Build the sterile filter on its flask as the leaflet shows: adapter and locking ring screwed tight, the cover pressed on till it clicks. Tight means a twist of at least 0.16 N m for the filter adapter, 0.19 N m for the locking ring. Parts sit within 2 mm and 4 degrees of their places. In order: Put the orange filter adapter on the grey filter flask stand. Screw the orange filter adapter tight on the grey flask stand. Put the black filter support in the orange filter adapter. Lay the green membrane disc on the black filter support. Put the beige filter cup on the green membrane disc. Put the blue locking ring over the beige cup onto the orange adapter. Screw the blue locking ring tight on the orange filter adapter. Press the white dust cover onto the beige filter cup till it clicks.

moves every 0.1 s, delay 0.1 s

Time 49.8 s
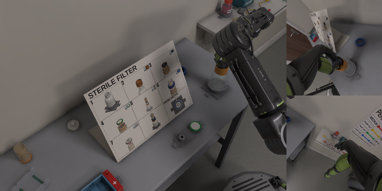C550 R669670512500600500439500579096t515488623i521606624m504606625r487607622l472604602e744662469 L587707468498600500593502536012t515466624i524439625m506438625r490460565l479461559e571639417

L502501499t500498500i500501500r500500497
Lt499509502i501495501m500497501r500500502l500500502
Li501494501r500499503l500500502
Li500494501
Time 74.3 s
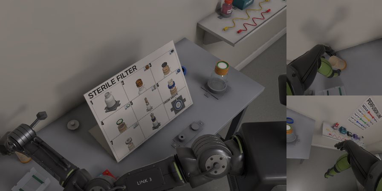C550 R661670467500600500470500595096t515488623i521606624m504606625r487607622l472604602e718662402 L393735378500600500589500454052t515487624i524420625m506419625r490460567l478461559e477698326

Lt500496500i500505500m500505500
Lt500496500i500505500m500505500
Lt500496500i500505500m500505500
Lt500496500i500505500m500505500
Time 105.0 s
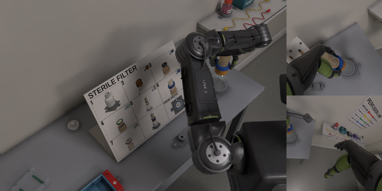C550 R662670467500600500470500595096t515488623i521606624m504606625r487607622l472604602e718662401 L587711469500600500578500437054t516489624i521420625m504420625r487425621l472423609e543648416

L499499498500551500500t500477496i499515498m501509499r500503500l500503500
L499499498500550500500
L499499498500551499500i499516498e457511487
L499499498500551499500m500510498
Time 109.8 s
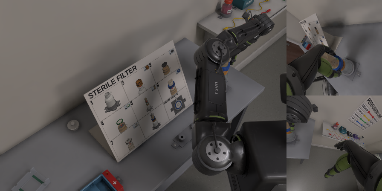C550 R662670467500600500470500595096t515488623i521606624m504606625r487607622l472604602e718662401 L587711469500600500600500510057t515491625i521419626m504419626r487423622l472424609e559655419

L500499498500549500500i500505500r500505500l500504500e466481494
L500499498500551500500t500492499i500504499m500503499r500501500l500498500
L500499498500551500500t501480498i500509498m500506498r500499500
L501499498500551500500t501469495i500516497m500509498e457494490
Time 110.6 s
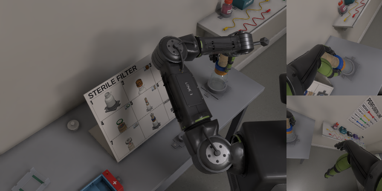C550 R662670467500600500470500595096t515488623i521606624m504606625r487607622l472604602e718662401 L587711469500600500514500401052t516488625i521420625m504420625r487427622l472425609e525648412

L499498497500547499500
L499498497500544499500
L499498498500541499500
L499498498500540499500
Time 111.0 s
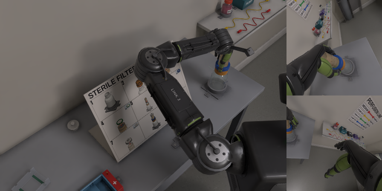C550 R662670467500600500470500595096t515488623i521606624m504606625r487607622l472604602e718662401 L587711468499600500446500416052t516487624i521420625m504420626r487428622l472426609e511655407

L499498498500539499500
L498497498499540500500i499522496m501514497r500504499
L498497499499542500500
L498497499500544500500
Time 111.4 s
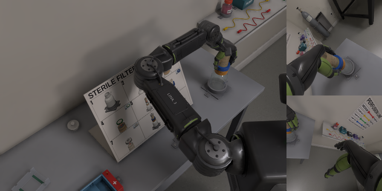C550 R662670467500600500470500595096t515488623i521606624m504606625r487607622l472604602e718662401 L587712468499600500408499462052t516487624i521420625m504420626r487429622l472426609e509665409

L498497499500548500500r501500500
L498498499500550500500e546506522
L498498499500551500500
L498497499500543500500t500481497i500513498m500508498
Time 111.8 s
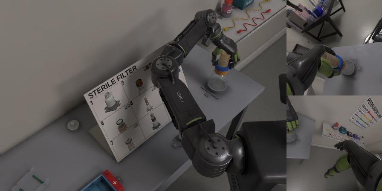C550 R662670467500600500470500595096t515488623i521606624m504606625r487607622l472604602e718662401 L587712468500600500406500534052t516487624i521420625m504420626r488429622l472426609e523672417

L498497499500522500500t500497500i500502500m500502500r500501500
L498497499500498501500t500502500i500498500m500498500r500499500l500498500
L498498498500473501500t499503500i500496500m500496500r500496500l500496500e468499491
L498499498500456501500t500508500i499493500m500493500r500493500l500489500
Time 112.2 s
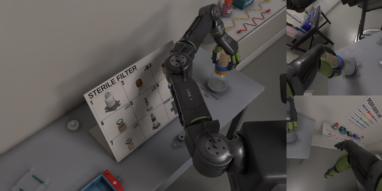C550 R662670467500600500470500595096t515488623i521606624m504606625r487607622l472604602e718662401 L587711468500600500414500551056t516490625i521418626m504418626r488428622l472425609e534672420

L499499498500450500500t500510500i499488500m500490500r500486501l501486499
L500499499500449499500t499506500i500493500m500493500r500486500l501489499e458490479
L501500498500452499500i500499500m500497500r500489499
L501500498500456499500t499499500m500500499l500498500e479476484
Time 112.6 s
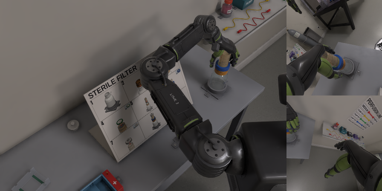C550 R662670467500600500470500595096t515488623i521606624m504606625r487607622l472604602e718662402 L586711468499600500402499479075t516498625i521408626m504409626r488413622l473409609e514669412

L501500499500459499500l500498499
L500499499500461499500r500499500
L500500499500461499500
L501499499500461500500l499497499e512471498
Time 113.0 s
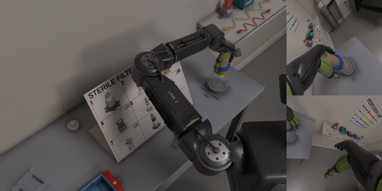C550 R662670467500600500470500595096t515488623i521606624m504606625r487607622l472604602e718662401 L587711468500600500432500426073t515497625i521409626m504409625r488409621l473410609e508658407

L501500499500460500500
L500499500500457500500e527477506
L500499500500453500500
L500499500500450500500e541485512
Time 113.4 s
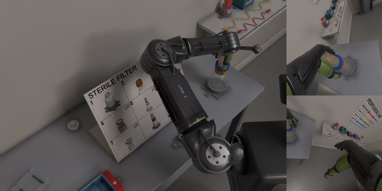C550 R662670467500600500470500595096t515488623i521606624m504606625r487607622l472604602e718662401 L587711469500600500489500401073t515497625i521409626m504409625r488409621l473409608e516647407

L499499500500449500500
L499499500500448500500e548496513
L499500499499448500500
L499500499499448500500
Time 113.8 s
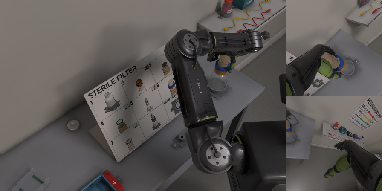C550 R662670467500600500470500595096t515488623i521606624m504606625r487607622l472604602e718662401 L587711469500600501562500422073t515497625i521409626m504409625r488409621l473409608e535642413

L499500499499449500500i500499500m500501500r500502500l500501500e545513510
L500500499499449500500t500497500i501500500e541521509
L500499499500449500500t501486500i500506500m500504500r500504500l500501500e535535511
L499500498500462500500t500496500i500503500m500505500r500505500l499502500
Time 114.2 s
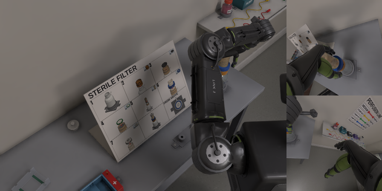C550 R662670467500600500470500595096t515488623i521606624m504606625r487607622l472604602e718662402 L587711470500600501599500490071t515495625i521409626m504410625r488411621l473413610e553648417

L498500498499483500500t500497499i500503499m500505500r500505500l499501499
L498499498t500502499i500503499m500505500r500505500l499499499
Lt500501500i500504500m500505500r500505500l499497498
Li500506500m500505500r500505500l499497498
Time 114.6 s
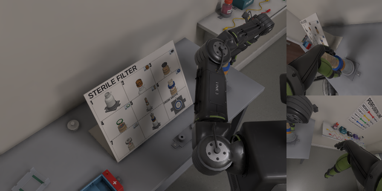C550 R662670467500600500470500595096t515488623i521606624m504606625r487607622l472604602e718662402 L587711469500600500599500515060t515491624i521415625m504417625r488417621l473417611e559656419

Li500506500m500505500r500505500l499494498
Li500505500m500505500r500505500l499492498
Lt500498500i500501500m500501500
L500500499500505500500t500486499i500506500m500503499
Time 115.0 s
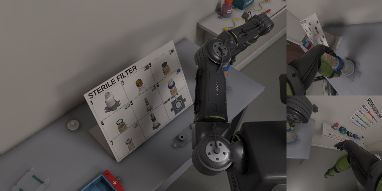C550 R662670467500600500470500595096t515488623i521606624m504606625r487607622l472604602e718662402 L587711469499600500599501514056t515492624i521420625m504420625r488424621l473413610e559656419

L500499499500524499500t501474496i500512498m500506498l500499500
L500499499501543499500t502468494i500517497m501509498l500501500
L499499498501551500500t501470494m501510498e462482494
L499499498500551500500t501469494i499519497m501513498r500503500l500501500
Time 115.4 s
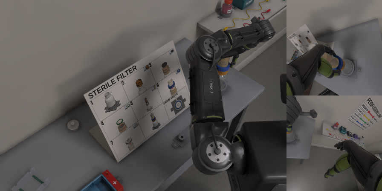C550 R662670467500600500470500595096t515488623i521606624m504606625r487607622l472604602e718662401 L587711469500600500595500469052t516487624i522421625m504420625r488424621l473411609e552652418

L499499498500550500500t501469493l500502501e459490491
L499499498500551500500m500512498
L499499497500551500500e455500488
L499499497500551500500l500499500
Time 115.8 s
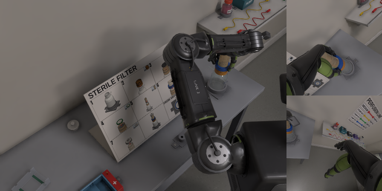C550 R662670467500600500470500595096t515488623i521606624m504606625r487607622l472604602e718662402 L588711469500600500545500411052t517487624i521421625m504420625r488427621l472413610e533647414

L499499497499550499500
L499499497499550499500e462515487
L498499498500546499500t499470493i499520496m501513497r500504499
L498499498500542499500
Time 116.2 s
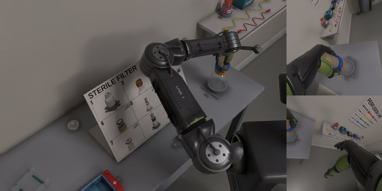C550 R662671467500600500470500595096t515488623i521606624m504606625r487607622l472604602e718662401 L588712468499600500471500404051t517487624i521420625m503420626r488427621l472412610e515651409

L498499498500540500500
L498498498500540500500
L498498498499539499500
L498498499499540499500
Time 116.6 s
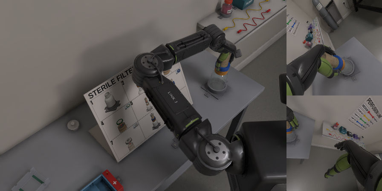C550 R662670467500600500470500595096t515488623i521606624m504606625r487607622l472604602e718662401 L588712468499600501421500439051t516487624i521421625m503420626r487428621l472412610e508660407

L498498499499542500500
L498498499499540500500
L498498499500537500500
L498498500500535500500
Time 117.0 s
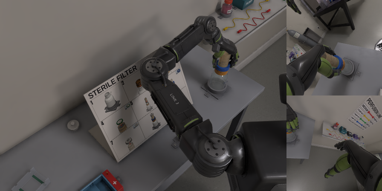C550 R662670467500600500470500595096t515488623i521606624m504606625r487607622l472604602e718662401 L587712468500600500400500496052t516487624i521421625m503420626r487428621l472412610e514670412

L498498500500534500500e535501515
L498498500500534500500
L498498500500534500500
L499498500500524500500t498469493
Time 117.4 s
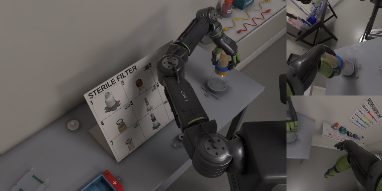C550 R662670467500600500470500595096t515488623i521606624m504606625r487607622l472604602e718662401 L587712468501600500412501547051t516487624i521421625m503420626r487428621l472412610e528672418

L499498500500510501500
hold
hold
Lt498470494i499519497
Lt499486498i499509499m501506499r500501500
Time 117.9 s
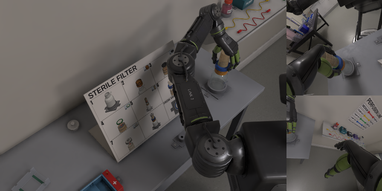C550 R662670467500600500470500595096t515488623i521606624m504606625r487607622l472604602e718662401 L587712468500600499420501560052t516487624i521421625m503420626r487428621l472412610e537672421

L499498500501499500500t500501500i500499500m500499500r500499500l500499500
L499498500501498500500t500502500i500498500m500498500r500497500l500498499
L499498500500495500500t500504500i500496500m500496500r500495500l500496499
L499498499500479501500t499511500i500489500m500489500r500483500l500490496e475499493
L499499499500462501500t499509500i499488500r500485501l500492497
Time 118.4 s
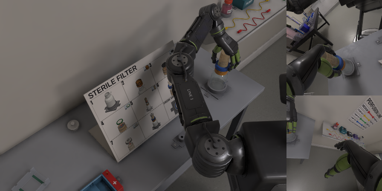C550 R662670467500600500470500595096t515488623i521606624m504606625r487607622l472604602e718662401 L587712468501600500418501558058t516490624i522417625m504417626r487425621l472410609e535672420

L498499498500454500500t499504500i500495500m500495500r500489500l500497499
L500499497500452499500i500499500r500498500l500503501e456494481
L501499498500452499500t500491500i500505500m500503499l500507503
L501499498500455499500t500495500i500504500m500504500r500505500l500502501e475478483
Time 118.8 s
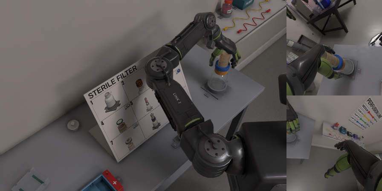C550 R662670467500600500470500595096t515488623i521606624m504606625r487607622l472604602e718662401 L587712468499600500400499497075t515498624i521408626m504408626r487410622l472405607e516670414

L501500498500471499500t500496500i500504500m500505500l500509501
L500499499501489499500t500496500i500504500m500505500r500505500l500506501
Li500504500m500505500r500505500l500506500
L499500499500499500500t500496500i500504500m500505500r500505500l500505500
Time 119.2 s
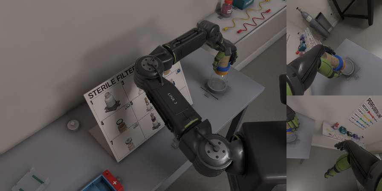C550 R662670467500600500470500595096t515488623i521606624m504606625r487607622l472604602e718662401 L587711468500600500411500454063t515492625i521413626m504414625r487415622l472414609e509664409

Lt500496500i500504500m500505500r500505500l500505500
Lt500501500i500504500m500505500r500505500l500506500
L499499498500502500500i500505500m501500500r500505500l500505500
L499499498500510500500t500493499i500503499m500502499r500502500l500501500
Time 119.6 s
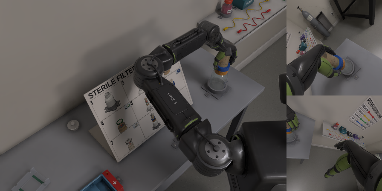C550 R662670467500600500470500595096t515488623i521606624m504606625r487607622l472604602e718662401 L587712468500600500412500453056t515489625i521418626m504418626r487422622l472420609e509664409

L499499498500520500500t501480498i500509499m500506499
L498499499500525500500t502470494i499515498m500509498r500499500
L499498499500525500500t501469493i499517498m501510498e515509510
L500498499500524500500t499469492i500519497m501513497r500502500l500502500
